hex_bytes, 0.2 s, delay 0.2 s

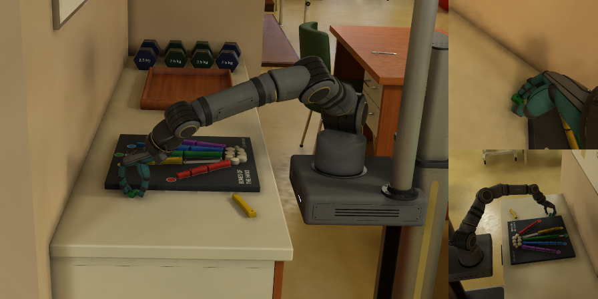R -180 645 1425, -3 100 2, -92 -4 40, 23, tips 12 22 104, 17 57 105, 3 58 105. Base. Camera 658, 1 35 94, 100 -4 0

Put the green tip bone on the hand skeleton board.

800800800800800800CF88018347FE8017D48018007D0800800800800
